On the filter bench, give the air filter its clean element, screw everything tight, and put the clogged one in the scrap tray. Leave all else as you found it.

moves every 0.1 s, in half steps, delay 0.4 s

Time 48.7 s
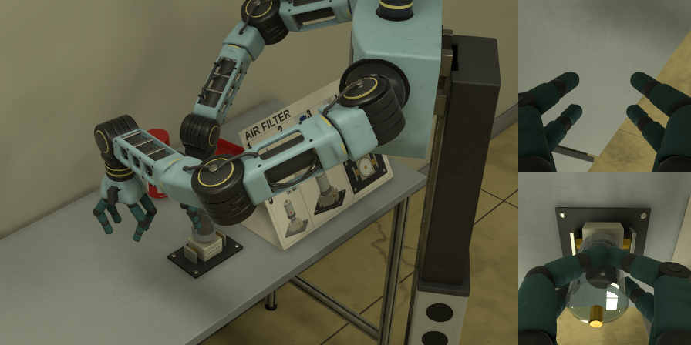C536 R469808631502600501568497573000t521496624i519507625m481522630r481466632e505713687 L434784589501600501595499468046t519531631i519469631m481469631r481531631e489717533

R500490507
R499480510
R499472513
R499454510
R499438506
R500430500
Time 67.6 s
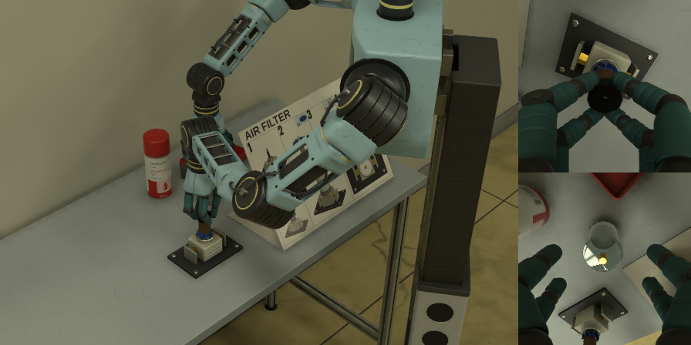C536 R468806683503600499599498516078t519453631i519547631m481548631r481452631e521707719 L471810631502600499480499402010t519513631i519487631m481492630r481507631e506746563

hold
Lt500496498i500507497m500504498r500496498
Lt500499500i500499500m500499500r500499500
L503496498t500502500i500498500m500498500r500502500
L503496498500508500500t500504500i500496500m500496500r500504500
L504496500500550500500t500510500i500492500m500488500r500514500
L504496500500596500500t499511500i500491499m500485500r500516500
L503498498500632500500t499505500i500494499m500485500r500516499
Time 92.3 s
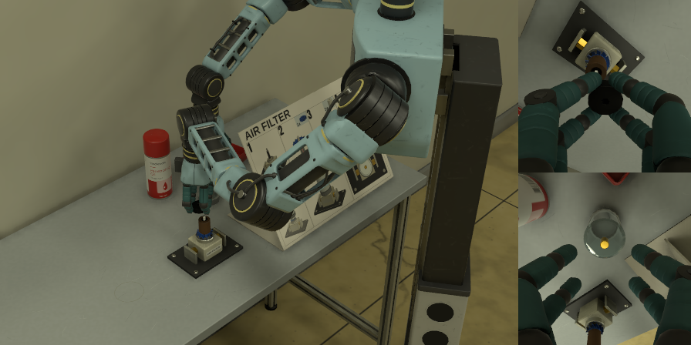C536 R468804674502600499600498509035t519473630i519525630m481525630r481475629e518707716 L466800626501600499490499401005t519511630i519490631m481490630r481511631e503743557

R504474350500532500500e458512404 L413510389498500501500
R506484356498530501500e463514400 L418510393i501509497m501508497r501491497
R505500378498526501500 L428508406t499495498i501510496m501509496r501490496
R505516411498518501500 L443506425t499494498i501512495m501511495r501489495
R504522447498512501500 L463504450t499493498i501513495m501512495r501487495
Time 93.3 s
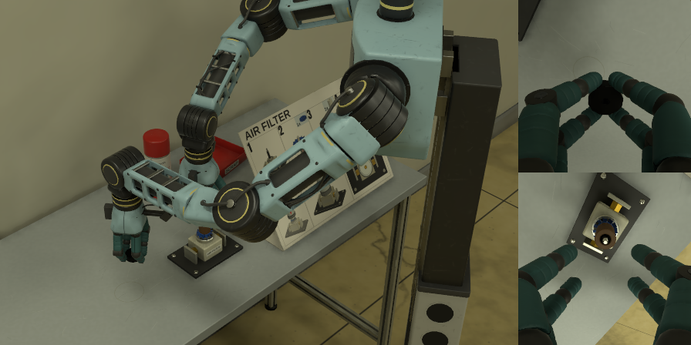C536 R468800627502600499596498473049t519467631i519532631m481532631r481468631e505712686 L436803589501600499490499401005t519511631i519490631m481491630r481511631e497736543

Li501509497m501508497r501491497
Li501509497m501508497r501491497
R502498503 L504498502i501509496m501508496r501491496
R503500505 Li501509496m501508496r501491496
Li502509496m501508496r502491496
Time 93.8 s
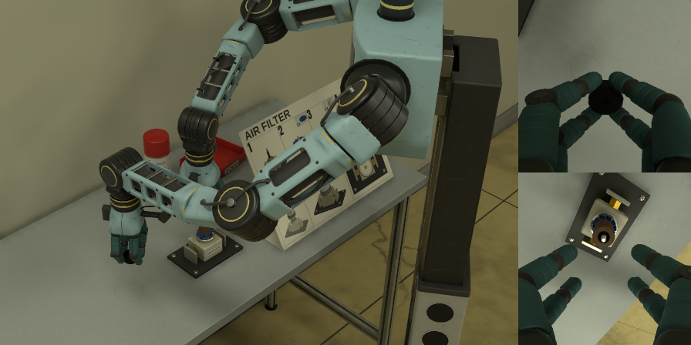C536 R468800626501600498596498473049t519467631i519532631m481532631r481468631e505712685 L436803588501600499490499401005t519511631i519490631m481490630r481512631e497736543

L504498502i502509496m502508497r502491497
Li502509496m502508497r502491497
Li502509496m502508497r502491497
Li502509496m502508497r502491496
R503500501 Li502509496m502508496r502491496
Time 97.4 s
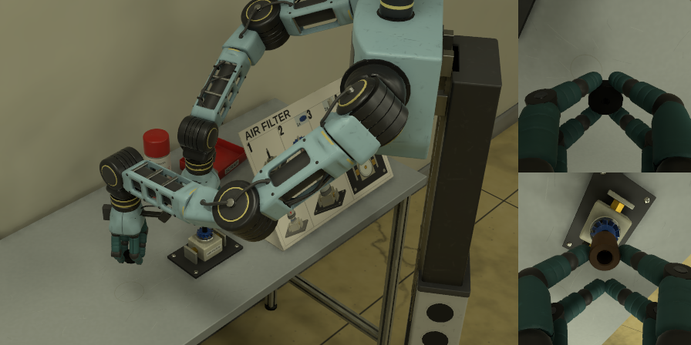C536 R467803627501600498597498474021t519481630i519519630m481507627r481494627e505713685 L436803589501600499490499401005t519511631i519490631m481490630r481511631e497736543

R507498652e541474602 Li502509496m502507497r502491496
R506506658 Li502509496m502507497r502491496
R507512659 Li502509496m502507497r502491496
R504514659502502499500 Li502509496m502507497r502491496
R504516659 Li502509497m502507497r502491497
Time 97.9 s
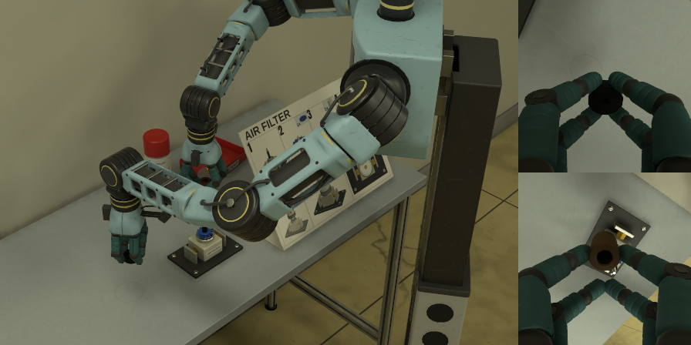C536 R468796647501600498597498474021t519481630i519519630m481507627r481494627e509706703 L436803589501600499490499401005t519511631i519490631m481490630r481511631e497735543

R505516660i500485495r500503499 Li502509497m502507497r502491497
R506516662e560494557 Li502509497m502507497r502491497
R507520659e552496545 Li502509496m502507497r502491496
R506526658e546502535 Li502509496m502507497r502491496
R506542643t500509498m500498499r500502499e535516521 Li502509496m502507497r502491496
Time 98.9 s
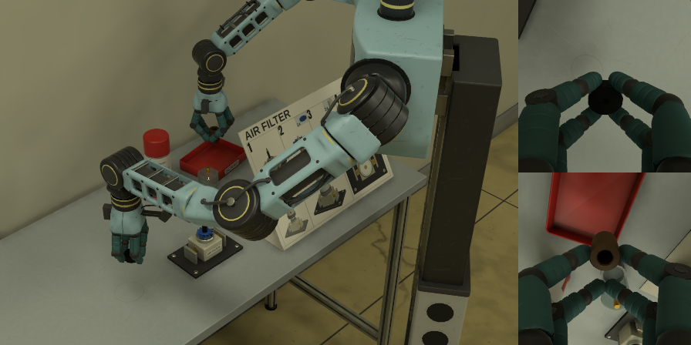C536 R469806712502600498596497473021t519481631i519519631m481507627r481494627e531707728 L436803589501600498490499401005t519511631i519490631m481490630r481511631e497736543

Li502509496m502507497r502491496
Li502509496m502507497r502491496
Ri500487496m500499500r500501500 Li502509496m502507497r502491496
R501498497 Li502509496m502507497r502491496
R500502496 Li502509496m502507497r502491496
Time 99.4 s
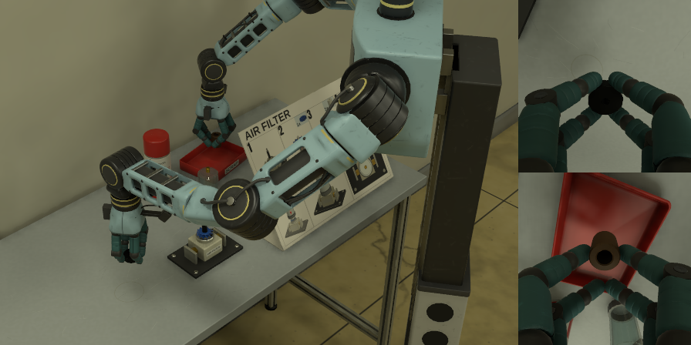C536 R470818720502600498596498472021t519481631i519519631m481508627r481493627e530713725 L436803589501600498490499401005t519511631i519490631m481490630r481511631e497735543

R498518494 Li502509497m502507498r502491497
R498536494 Li503509497m502507498r503491497
R498548494 Li503509497m502507498r503491497
R501550494i500489496m500501500r500499500 Li503509496m503508497r503491496
R502542496 Li503509496m503508496r503491496
R501532497 Li503509496m503508496r503491496
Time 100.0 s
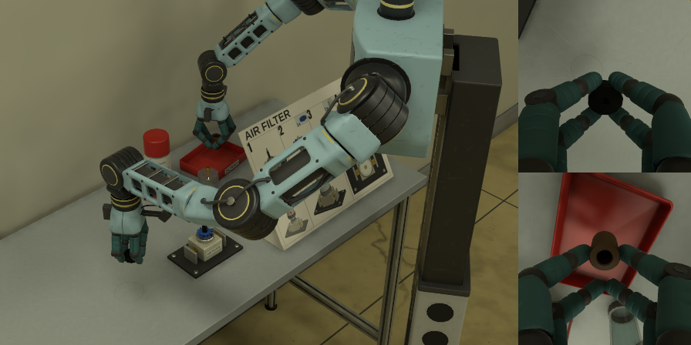C536 R469819720501600498596498472021t519481631i519519631m481508627r481493627e529715723 L436803589501600498490499401005t519511631i519490631m481490630r481511631e497735543

R502520499 Li503509496m503507496r503491496
Li503509496m503507497r503491496
Ri500487496m500498500r500501500 Li503509496m503507497r503491496
Li503509496m503507497r503491497
Rt500508497i500487495m500498499r500502499 Li503509496m503507497r503491497
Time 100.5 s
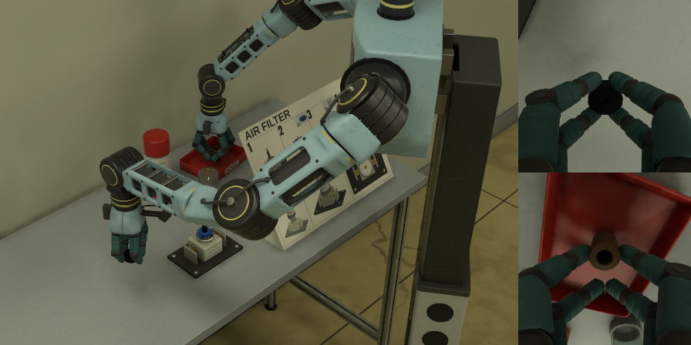C536 R469829720502600498596498472021t519481631i519519631m481509627r481492627e527721718 L436803589501600498490499401005t519511631i519490631m481490630r481511631e497735543

Rt500508498 Li503509496m503507497r503491497
Rt500504499i500493498m500499500r500501500 Li503509496m503507497r503491496
Rt500499500i500500501m500501500r500499500 Li503509496m503507497r503491496
Rt500498500i500502500m500503500r500497500 Li503509496m503507497r503491496
Rt500496500i500504500m500505500r500495500 Li503509496m503507497r503491496
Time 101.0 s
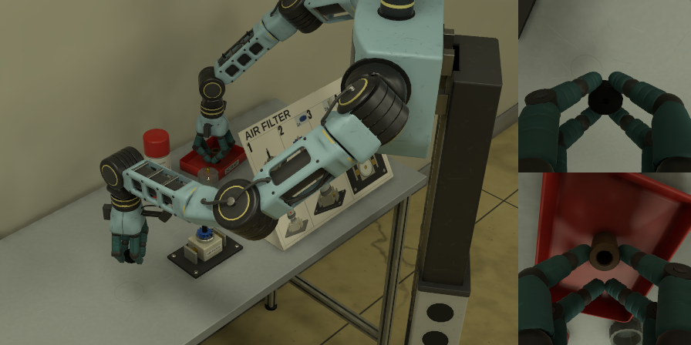C536 R469829720501600498596498472021t519481630i519519631m481507627r481493627e527722718 L436803589501600498490499401005t519511631i519490631m481490630r481511631e497735543

R503488498t500489500i500510500m500515502r500485502 Li503509497m503507498r503491497
R503466498t500484500i500516500m500521503r500479503 Li503509497m503507498r503491497
R510442501500504500500t500489500i500511500m500520503r500480503 Li503509497m503507498r503491497
R521424503500512500500m500514502r500486502e524442549 Li503509496m503508497r503491496
R548424512500534500500m500508501r500492501e543436560 Li503509496m503508497r503491496
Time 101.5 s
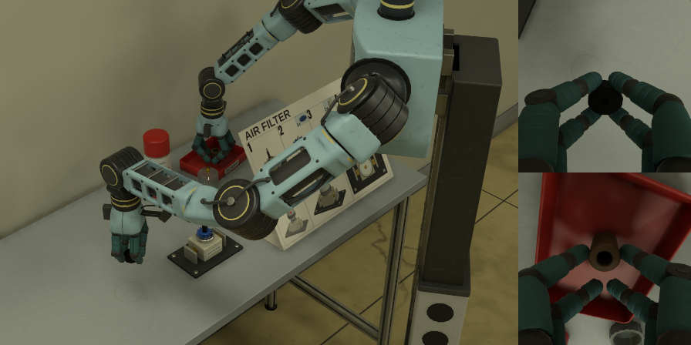C536 R469829720501600498596498473030t519476631i519523631m481512628r481488628e527722718 L436803589501600498490499401005t519511631i519490631m481490630r481511631e497735543

R583434523499562498500e569438567 Li503509496m503508497r503491496
R613452532499588498500e590448566 Li503509496m503508496r503491496
R632468537499604498500r500498500 Li503509496m503507496r503491496
R642482537499612498500m500501500 Li503509496m503507497r503491496
R647492537499614498500 Li503509496m503507497r503491496
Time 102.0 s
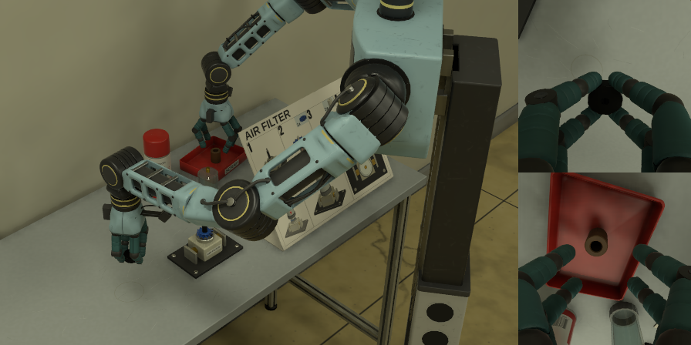C536 R475816722500600499591499457052t519466631i519534631m481533631r481468631e534710729 L436803589501600498490499401005t519511631i519490631m481490631r481511631e497736543

R646500535499612498500 Li503509496m503507497r503491497
R640506534499608498500 Li503509496m503507497r503491497
R618516529499590498500 Li503509496m503507497r503491497
R584526520499564498500 Li503509496m503507497r503491496
R550528511499538498500 Li503509496m503507497r503491496
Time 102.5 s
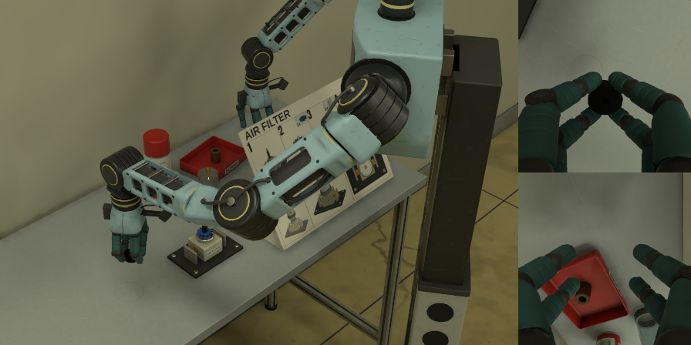C536 R504812731499600498536499407052t519466631i519534631m481534631r481466631e558703739 L436803589501600498490499401005t519511631i519490631m481490630r481511631e497736543

Li503509496m503507497r503491496
Li503509496m503507497r503491496
Li503509496m503507497r503491496
Li503509496m503507497r503491496
Li503509496m503507497r503491496
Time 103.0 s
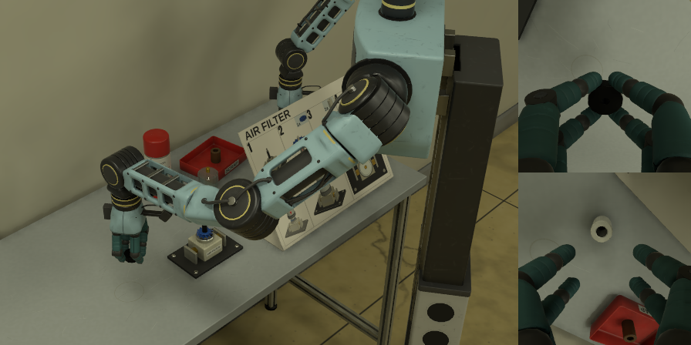C536 R522817735499600498492498400052t519466631i519534631m481534631r481466631e568702740 L436803589501600498490498401005t519511631i519490631m481490630r481511631e497736544

Li503509496m503507497r503491496
Li503509497m503507497r503491497
R500498496 Li503509497m503507497r503491497
Li503509497m503507498r503491497
R500498496 Li503509496m503507497r503491496
Li503509496m503507497r503491496
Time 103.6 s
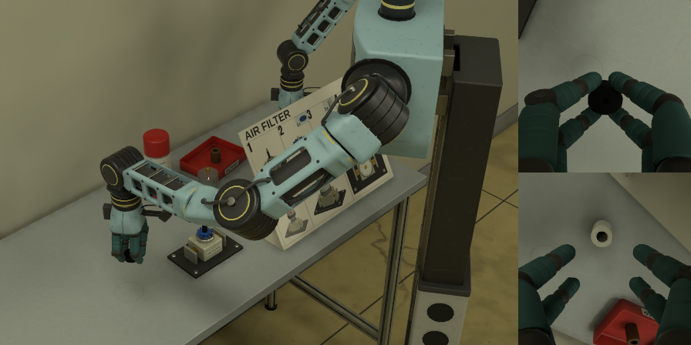C536 R522817735499600498491498400052t519466631i519534631m481534631r481466631e568702740 L436803589501600498490498401005t519511631i519490631m481490630r481511631e497736543

Li503509496m503508497r503491496
Li503509496m503507497r503491496
Li503509496m503507497r503491496
R502502499 Li503509496m503507497r503491496
R504516500 Li503509496m503507497r503491497
R508534502501500502500 Li503509496m503507497r503491497
R508550502 Li503509496m503507497r503491497
R506560498 Li503509496m503507497r503491496
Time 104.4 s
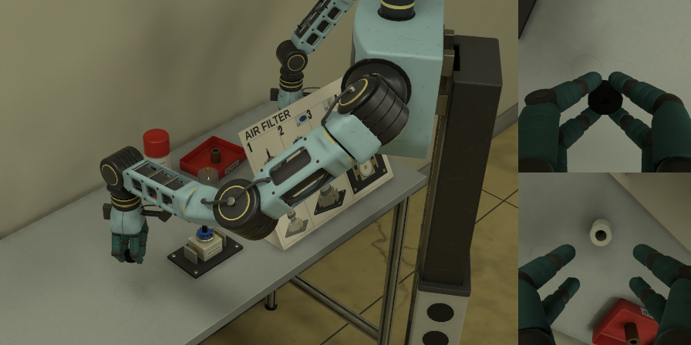C536 R521817735499600498491498400052t519466631i519534631m481534631r481466631e568702740 L436803589501600498490498401005t519511631i519490631m481490630r481511631e497736543

R505556497 Li503509496m503507497r503491496
R502544496 Li503509496m503507497r503491496
R502526496 Li503509496m503507497r503491496
Li503509496m503507497r503491496
Li503509496m503507497r503491496
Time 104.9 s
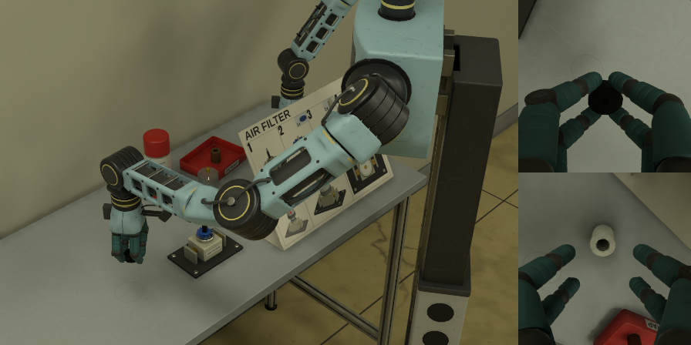C536 R522826735499600498491498400052t519466631i519534631m481534631r481466631e562707739 L436803589501600498490498401005t519511631i519490631m481490630r481511631e497736543

Li503509497m503507497r503491497
Li503509497m503507497r503491497
Lt499495498i503509497m503507497r503491497
Rt500512500i500488500m500488500r500512500 Li503509496m503507497r503491496
R502498499 Li503509496m503507497r503491496
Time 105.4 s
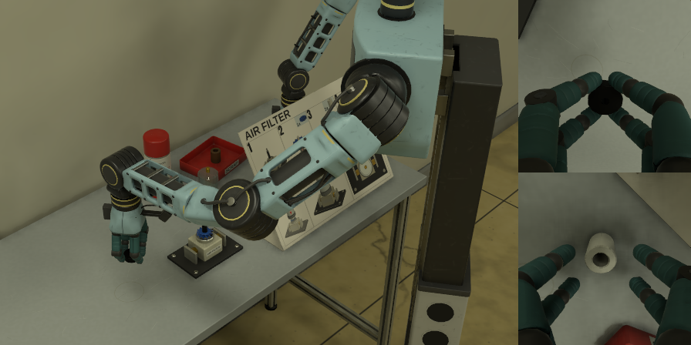C536 R523831735499600498491498400052t519466631i519534631m481534631r481466631e560709738 L436803589501600498490498401005t519511631i519490631m481490630r481511631e497736543

Rt500512500i500488500m500488500r500512500 Li503509496m503507497r503491496
R500496500t500505500i500495500m500496500r500505500 Li503509496m503507497r503491496
Rt500504499i500494498m500494498r500506498 Li503509496m503507497r503491496
Rt500504500i500495500m500496500r500504500 Li503509496m503507497r503491496
Rm500496500r500504500 Li503509496m503507497r503491496
R502500499500498500500t500499501i500501501 Li503509496m503507497r503491496
Rt500502499i500496498m500497499r500503499 Li503509496m503507497r503491496
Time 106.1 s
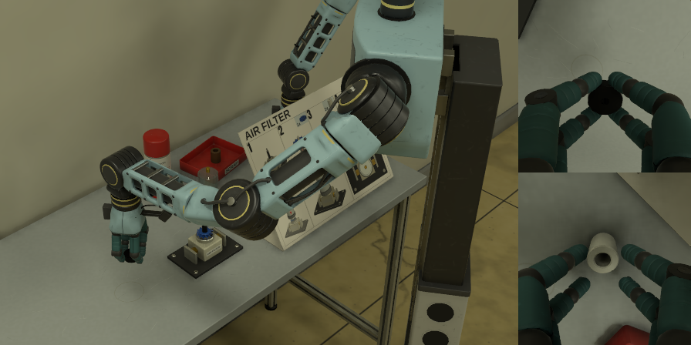C536 R522830735499600498491498400027t519478631i519522631m481522631r481478631e560709738 L436803589501600498490499401005t519511631i519490631m481490630r481511631e497736543

Rt500506498i500489496m500491497r500508497 Li503509496m503507497r503491496
R503490498t500510496i500484494m500487495r500513495 Li503509496m503507497r503491497
R502470496 Li503509496m503507497r503492497
R498444497t500511497i500484495m500491497r500509497 Li503509496m503507497r503492497
R491418496 Li503509496m503507497r503491496
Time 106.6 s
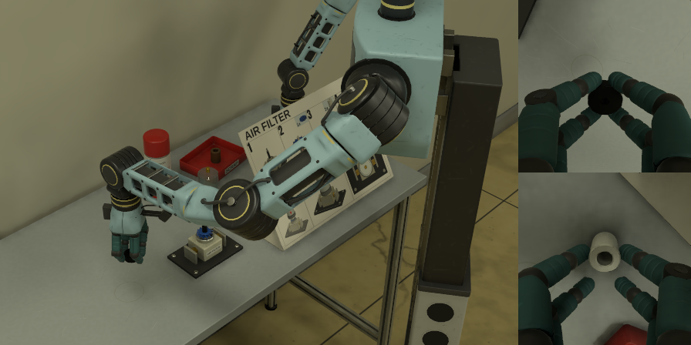C536 R522831735499600498492498400023t519480631i519520631m481517630r481482630e559709738 L436803589501600498490499401005t519511631i519490631m481490630r481511631e497736543

R476394496m500497499 Li503509496m503507497r503491496
R459374495r500503499 Li503509496m503507497r503491496
R443366484t500509497i500486495m500499500r500501500 Li503509497m503507497r503491497
R430370469499502498500t500507498i500488496m500501501r500499501 Li503509497m503507497r503491497
R418390446t500506498i500489496m500502501r500498501 Li503509497m503507497r503491497
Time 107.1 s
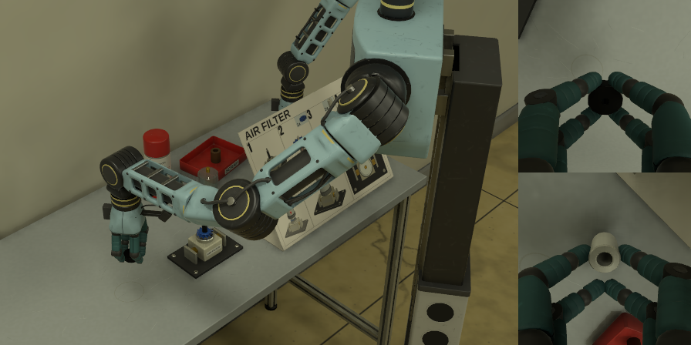C536 R521821735499600498492498400021t519482631i519519631m481506627r481493627e567703740 L436803589501600498490499401005t519511631i519490631m481490630r481511631e497736543

R405418421i500490497m500503501r500497501 Li503509496m503507497r503491496
R399446401t500505498i500491497m500504501r500497501 Li503509496m503507497r503491496
R398468385i500492498r500497501e389514485 Li503509496m503507497r503491496
R400480376i500491497m500502500e378514476 Li503509496m503507497r503491496
R403488377t500508498i500488496m500498499r500502499e373514465 Li503509496m503507497r503491496
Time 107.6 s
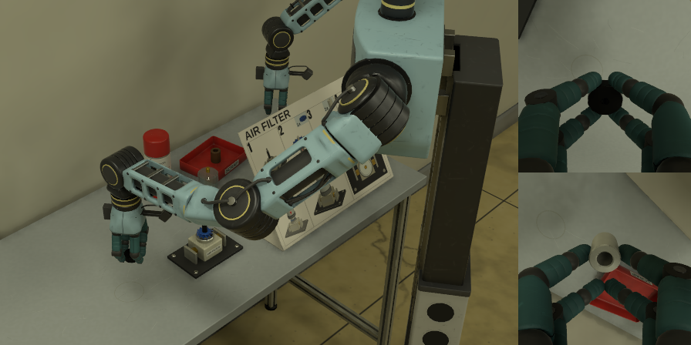C536 R508796730499600498491498400021t519481631i519519631m481508628r481492628e568699741 L436803589501600498490498401005t519511631i519490631m481490630r481511631e497736544

R403492377499500503500t500509498i500486495m500495498r500505498 Li503509496m503507497r503492496
R403496377t500510497i500484494m500494497r500506497 Li503509496m503508497r503492496
R402500375m500496498r500504498 Li503509496m503508497r503491497
R400502376t499508497i500487495m500499500r500501500 Li503509496m503507497r503491497
R402502375t499507498i500488496m500501501r500499501 Li503509496m503507497r503491497
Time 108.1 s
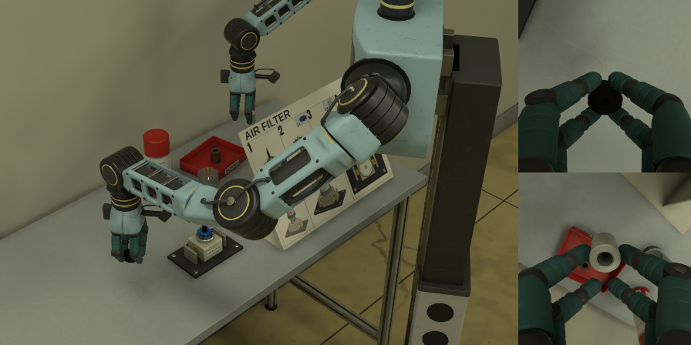C536 R487791707500600498491498400021t519482630i519519631m481510628r481490628e544702736 L436803589501600498490498401005t519511631i519490631m481490630r481511631e497736543

R407500372t500506498i500489496m500502501r500498501e395520394 Li503509496m503507497r503491496
R418500365m500502501r500498501e407518388 Li503509496m503507497r503491496
R436502356t500505498i500490497m500502501r500498501e419516383 Li503509496m503507497r503491496
R466506351m500502501r500498501 Li503509497m503507497r503491497
R501510350t500506498m500501500r500499500 Li503509497m503507497r503491497
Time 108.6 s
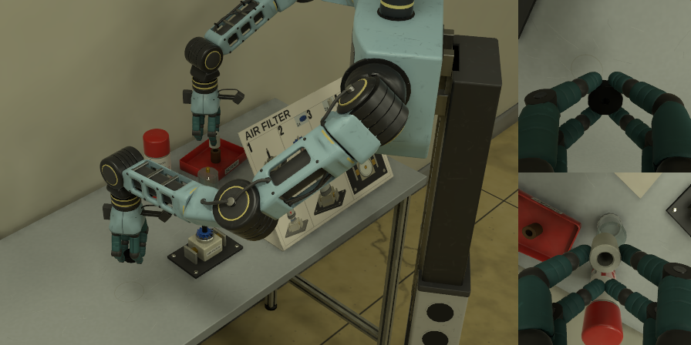C536 R466791682500600498491498400021t518482631i519519631m481508627r481492627e521707719 L436803589501600498490498401005t519511631i519490631m481490630r481511631e497736543

R535514357t500507498i500488496m500499499r500501499 Li503509497m503507497r503491497
R558522368t500508498i500487496m500497499r500503499 Li503509496m503507497r503491496
R563528391i500487495r500503499 L503498501i503509496m503507497r503491496
R551534420t500509497i500486495m500497499 Li503509496m503507497r503491496
R533530451t500508497 Li503509496m503507497r503492496
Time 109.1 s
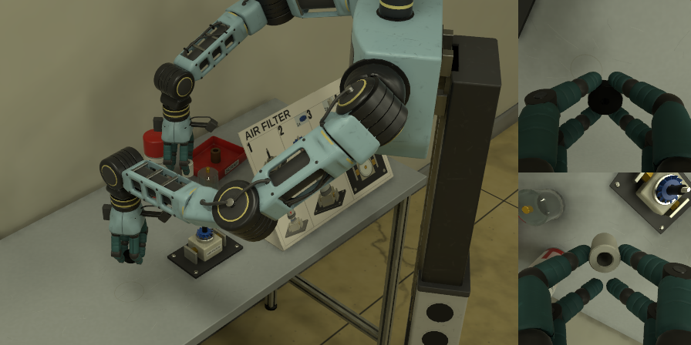C536 R456793652499600498491498400021t519481631i519519631m481510628r481490628e508711698 L436803589501600499490499401005t519511631i519490631m481490630r481511631e497736543

R517520478t500507498i500488496m500501500r500499500 Li503509496m503507497r503492496
Ri500489496 Li503509496m503507497r503492497
Li503509496m503507497r503491497
Li503509496m503507497r503491497
Li503509496m503507497r503491497
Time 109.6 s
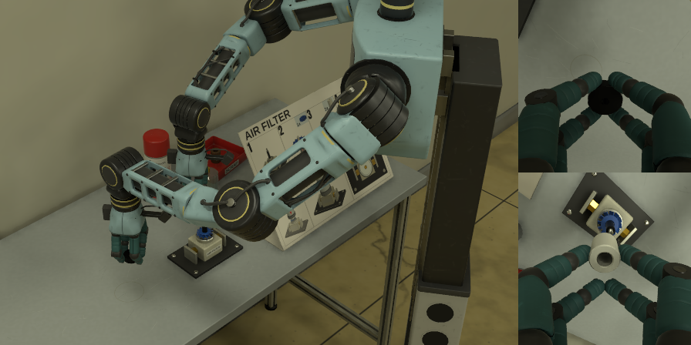C536 R466798633498600498491498400021t519482630i519519631m481507627r481492627e507715690 L436803589501600499490499401005t519511631i519490631m481490630r481511631e497736543

Li503509496m503507497r503491496
Li503509496m503507497r503491496
R504500502 Li503509496m503507497r503491496
Li503509496m503507497r503492497
Li503509496m503507497r503492497
Li503509496m503507497r503492497
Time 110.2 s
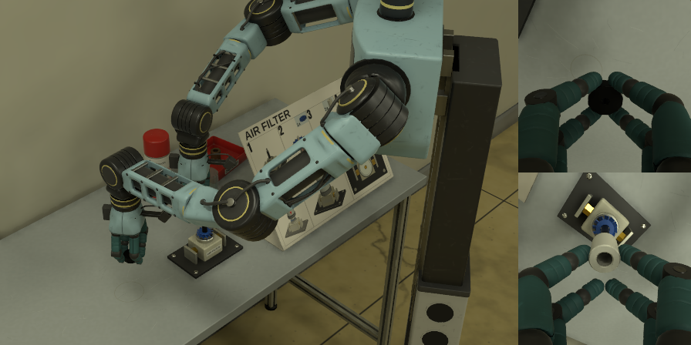C536 R466799633498600498491498400021t519481631i519519631m481508627r481492627e507716690 L436803589501600499490499401005t519511631i519490631m481490630r481511631e497736543

Li503509496m503507497r503491496
Li503509496m503507497r503491496
Li503509496m503507497r503491496
R503500501i499488496 Li503509496m503507497r503492497
R503512501e499504491 Li503509496m503507497r503492497
R503526501e499508487 Li503509496m503507497r503492497
R503536501 Li503509497m503507497r503491497
R501540502i499488496 Li503509497m503507497r503491497
R500544500i499488496 Li503509496m503507497r503491496
